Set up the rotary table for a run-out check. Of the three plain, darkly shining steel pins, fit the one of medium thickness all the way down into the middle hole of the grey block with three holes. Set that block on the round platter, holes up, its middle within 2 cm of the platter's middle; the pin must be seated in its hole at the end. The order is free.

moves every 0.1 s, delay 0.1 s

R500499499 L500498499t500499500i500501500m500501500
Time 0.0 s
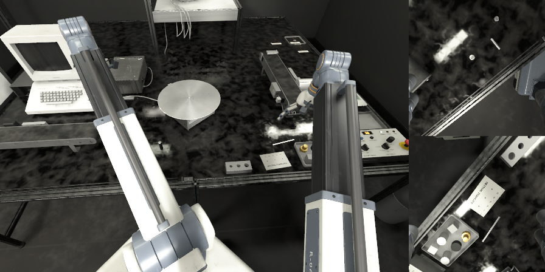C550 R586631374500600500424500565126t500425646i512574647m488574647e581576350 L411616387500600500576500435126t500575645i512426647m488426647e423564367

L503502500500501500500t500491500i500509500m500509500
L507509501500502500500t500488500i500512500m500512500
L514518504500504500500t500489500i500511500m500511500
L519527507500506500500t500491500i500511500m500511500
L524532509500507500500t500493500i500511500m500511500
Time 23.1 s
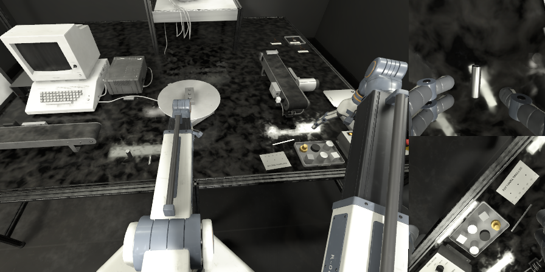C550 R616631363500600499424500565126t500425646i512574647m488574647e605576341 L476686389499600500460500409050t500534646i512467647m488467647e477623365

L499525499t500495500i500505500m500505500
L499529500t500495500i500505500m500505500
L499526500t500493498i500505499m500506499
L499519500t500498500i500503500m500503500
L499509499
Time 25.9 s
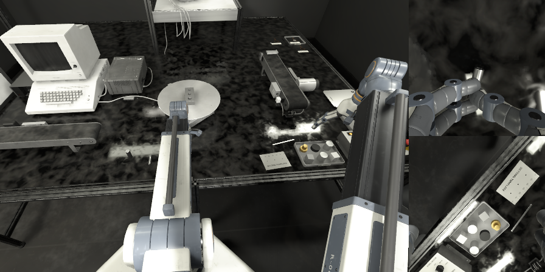C550 R616631363500600499424500565126t500425646i512574647m488574647e605576341 L476684390505600499485500401000t500502641i512495644m488495644e474621365

L499458500499481496500t500510505i500495503m500495503
L499458499500481496500i500496502m500496502
L500459499500481496500
L500462500501482496500
L499465503501482496500
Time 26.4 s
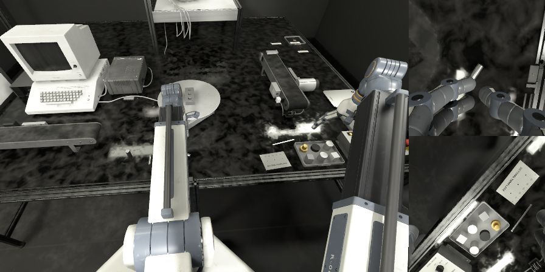C550 R616631363500600499424500565126t500425646i512574647m488574647e605576341 L476666390512599502515500401004t500511646i512490646m488490646e472608364

L500471507501481496500
L500476512501481496500
L500483516502481496500
L500488520502482496500
L501493523502481496500
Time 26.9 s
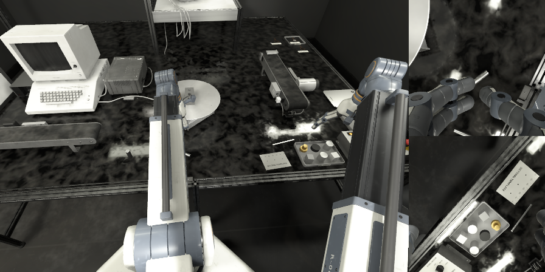C550 R616631363500600499424500565126t500425646i512574647m488574647e605576341 L476654396516598509546500411005t500512646i512490646m488490646e469598366

L501495525502481496500
L501496525503481497500
L501496525503482497500
L501496525504481497500
L501496525504481497500
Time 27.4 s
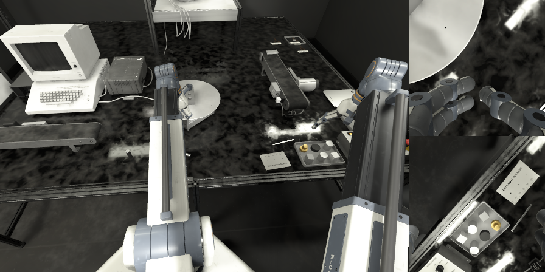C550 R616631363500600499424500565126t500425646i512574647m488574647e605576341 L477652411518596519575500433005t500512646i512490646m488490646e468597374

L501496524504481498500
L501496524504482498500
L501496525504481498500
L501496526504481498500
L501496526504481499500
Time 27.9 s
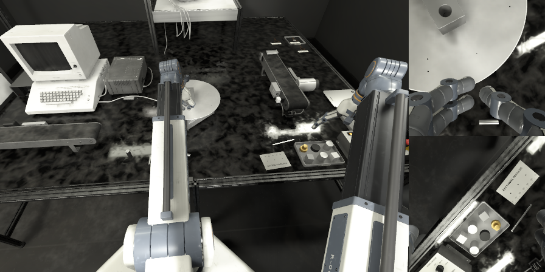C550 R616631363500600499424500565126t500425646i512574647m488574647e605576341 L477651423514595529591500458005t500512646i512490646m488490646e470597379

L502496525505482499500
L502496525505481499500
L502496525505481499500
L501496525508483499500
L501496524511486499500
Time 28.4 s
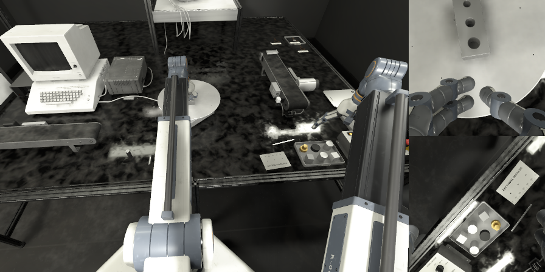C550 R616631363500600499424500565126t500425646i512574647m488574647e605576341 L478650438503591541600500492005t500512646i512490646m488490646e476597388

L500498520515490500500
L500499516517494500500
L500500512519498500500
L500499511520500500500
L500500510520500501500
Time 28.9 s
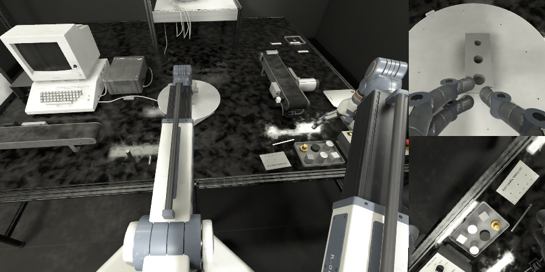C550 R616631363500600499424500565126t500425646i512574647m488574647e605576341 L477649448499576565600500502005t500512646i512490646m488490646e478605382

L500500510520500501500
L500500510520500500500
L500499510520500500500
L499500510520500500500
L500500511520500500500
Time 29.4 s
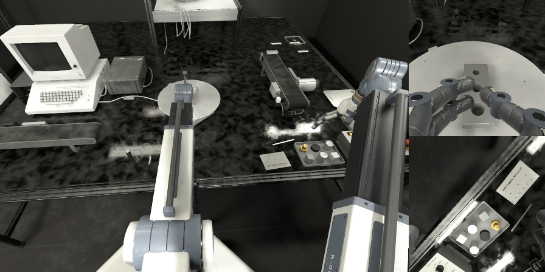C550 R616631363500600499424500565126t500425646i512574647m488574647e605576341 L477649454498550587600500502005t500512646i512490646m488490646e479618376

L499501511520500500500
L500500511520500500500
L500500511520500501500
L500500512520500501500
L500501511519500500500
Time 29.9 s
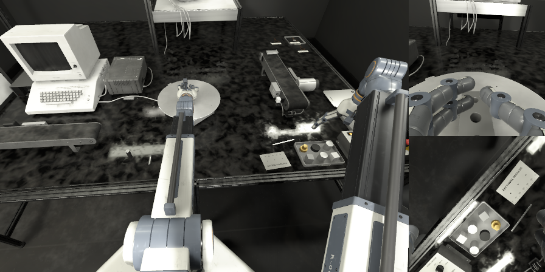C550 R616631363500600499424500565126t500425646i512574647m488574647e605576341 L477649461498518598600500502005t500512646i512490646m488490646e479634376

L500502509517500500500
L500507506511500500500
L499511503506500500500
L499508500
hold
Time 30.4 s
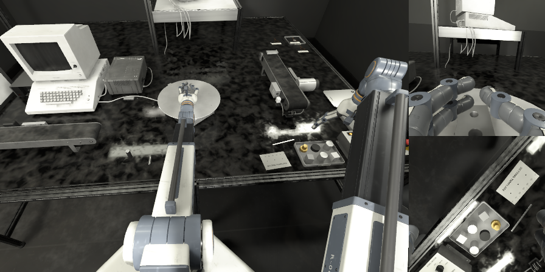C550 R616631363500600499424500565126t500425646i512574647m488574647e605576341 L477653464498500600600500502005t500512646i512490646m488490646e479646379

hold
hold
L500497497497500504500t500504500i500496500m500496500
L500495495494500508500t500512500i500487500m500487500
L500492492491501512500t500520500i500479500m500479500
L501492490489501514500t500519500i500481500m500481500
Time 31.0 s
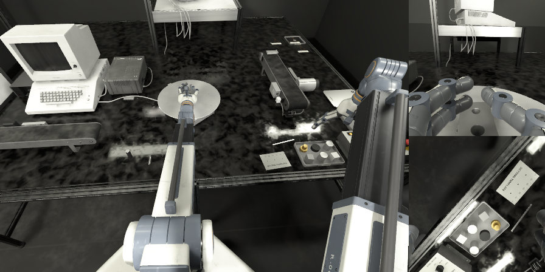C550 R616631363500600499424500565126t500425646i512574647m488574647e605576341 L477652463498506600600507502018t500518646i512483646m488483646e479641377

L500492488488502515500i500487500
L500493487487502515500
L499494486487503516500
L500494485487504515500
L500496484488505515500
